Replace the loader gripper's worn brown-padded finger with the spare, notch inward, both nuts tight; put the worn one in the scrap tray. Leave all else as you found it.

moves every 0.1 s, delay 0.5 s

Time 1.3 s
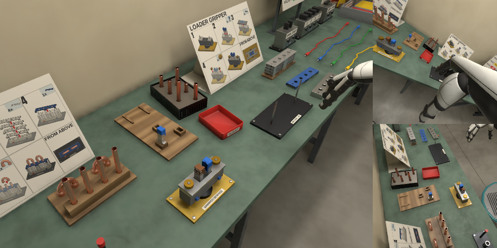C541 R608615390500600500440500580136t521485675i530648677m506649678r482650673l460647646e639518269

hold
B503498503
B511493512
R500500501 B521486523
B531480534
B540475544
B547472551
B552469556
B554467558
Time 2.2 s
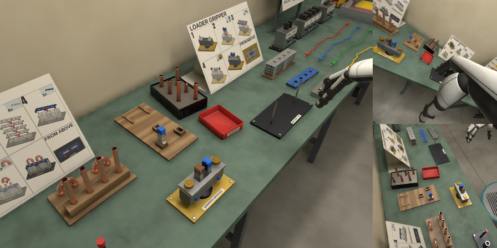C541 R605615392500600500438500579136t521485675i530648677m506649678r482650673l460647646e639518271

B554467559
B551469556
B547472552
B540476544
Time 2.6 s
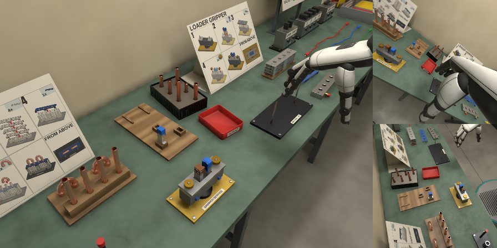C541 R585615407500600500428500569136t521485675i530648677m506649678r482650673l460647646e636518289

B532480535
B523485525
B512492514
hold
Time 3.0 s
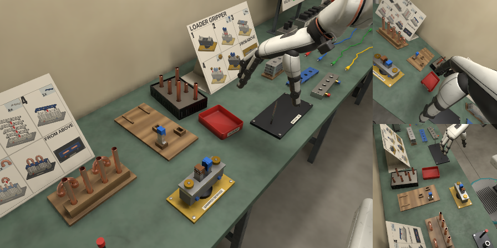C541 R556615421500600500417500555136t521485675i530648677m506649678r482650673l460647646e627518314

hold
hold
hold
hold
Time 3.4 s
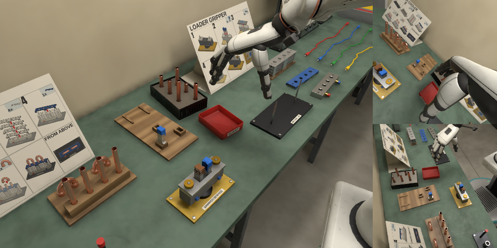C541 R540615426501600500412501547136t521485675i530648677m506649678r482650673l460647646e619518329

R501499500
Re501505498
Re502510497
R500499499e502513496
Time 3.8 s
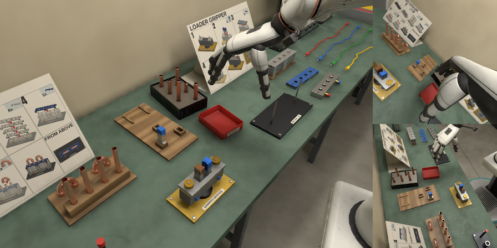C541 R540615426500600500412500547136t521485675i530648677m506649678r482650673l460647646e619518329

R500498500e502515496
Re502517496
Re502519496
Re502520496
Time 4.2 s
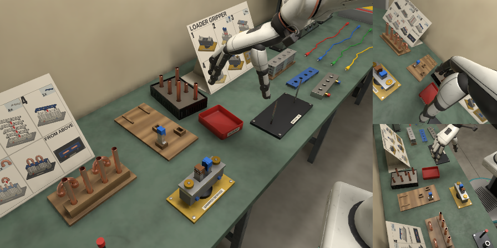C541 R540615426500600500412500547136t521485675i530648677m506649678r482650673l460647646e619519329

Re502521497
Re502521497
Re501520498
Re501518499
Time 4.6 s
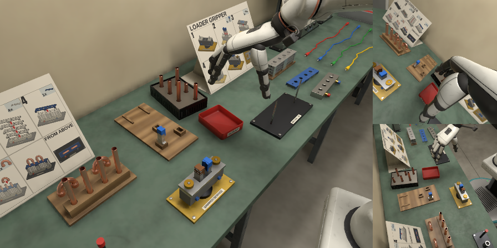C541 R540615426500600500412500547136t521485675i530648677m506649678r482650673l460647646e620525327

R500500500e501516499
R500500500e500513499
Re500510500
hold
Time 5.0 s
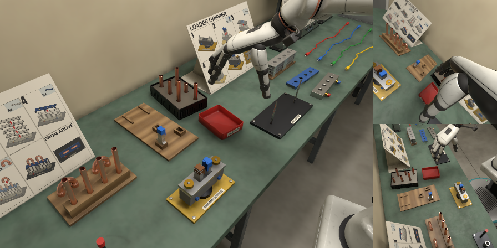C541 R540615426500600500412500547136t521485675i530648677m506649678r482650673l460647646e621534326

Re500504500
hold
hold
hold
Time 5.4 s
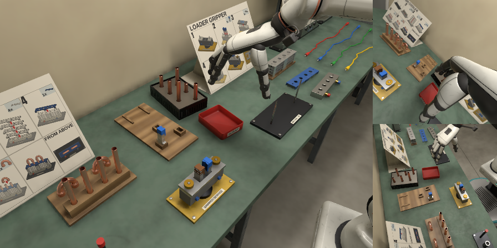C541 R540615426500600500412500547136t521485675i530648677m506649678r482650673l460647646e621542325

hold
hold
Ri498500500m500486500r500495501
Ri495500500m500451489r500467498l502482507
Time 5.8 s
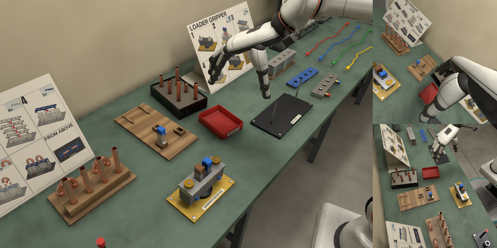C541 R540615426500600500412500547136t521485675i530648677m506649678r482650673l460647646e622544325

Ri493500499m502423457r502419471l506440504
Ri494500499m503434436r503418436l510413472
Rm504467448r503451428l508434436
Rm501492476r501488453l504472443
Rm500498490r501500483l501498470
Rm500499494l500501490
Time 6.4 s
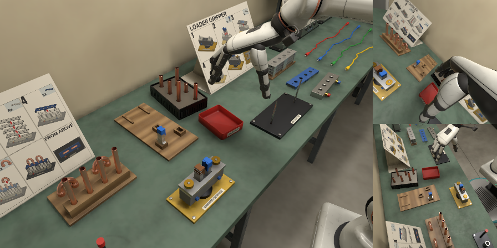C541 R540615426500600500412500547132t521485675i528648677m506628676r482638674l461643648e622543325

Rm500500495r500500499l500501495
Rr500500499l500501496
hold
hold
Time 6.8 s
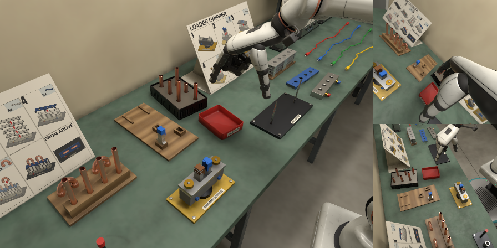C541 R540615426500600500412500547100t521484675i522648676m509562612r486557599l470554595e622543325

hold
hold
hold
hold
hold
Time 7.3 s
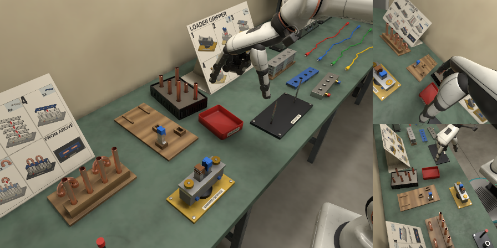C541 R540615426500600500412500547100t521484675i522648676m509562605r486557594l469555585e622543325

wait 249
R498504495500502500500t500504501i500488502
R496508490500504500500t500510501i500483502
R493514480500507500500t500512501i500483501
R491520471500511500500t500513500i500487500
R489524467501513500500t500512500i500487500
R487525468501512500500t500513500i500487500
R486525468500512500500t500513500i500487500
R487524468500512500500t500512500i500488500
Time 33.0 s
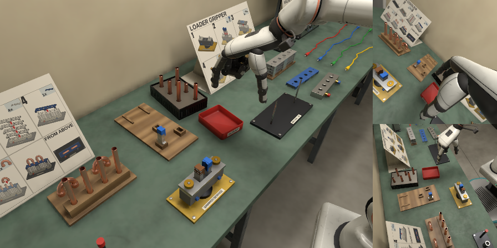C541 R539617424500600500413500550089t522489676i522637678m509562605r486557594l469555584e623544324

R488523468500511501500t500511500i500488500
R488522468500511501500t500511500i500495500
R488520469499511500500t500510500i500496500
R490518476499508500500t500498500i499500500
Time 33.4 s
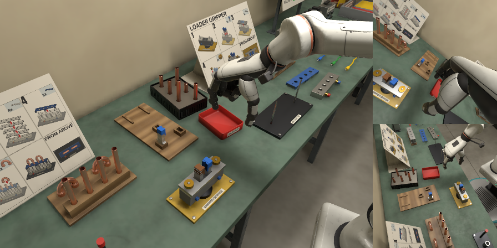C541 R532628409501600500425500566060t522508677i522617678m509562605r486557594l469555584e630545318

R494517488499504500500t500501500i500494500m500500499r500500499
R499511496499502500500t500503500i500498500m500500501r500501500
Rt500506500i500499500m500500501r500501500
Rt500506500m500500501r500500501
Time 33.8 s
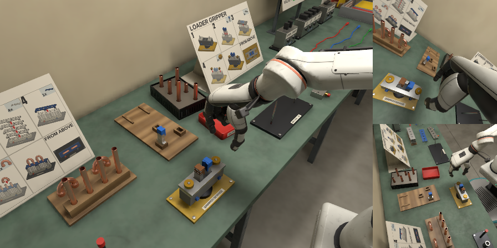C541 R527637397500600501436500577042t522521677i522605678m509562605r486557594l469555584e636546321

R500499501i500496499m500500499r500500499
Rt499500500i499500500m500501500r500499500
Rt499500500m500501500
R500501500t500504500i500498501m500500501
